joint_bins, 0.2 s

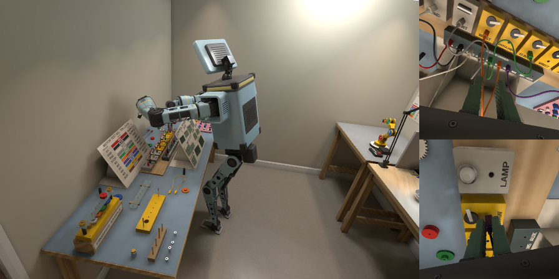R joints 82 0 -81 54 80 -78 -75, 510 50 70, -15 21 -96, -81 -58 0, 11. L joints 93 47 -81 87 106 -101 -107, 441 268 204, -44 -18 -88, 51 -86 -8, 21. Torso joints 477. Base. Camera -579 1449 995, 39 -78 -49, -87 -49 8

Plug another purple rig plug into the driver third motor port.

128 129 129 129 129 127 128 0 128 128 128 128 128 128 128 49 128 128 128 128
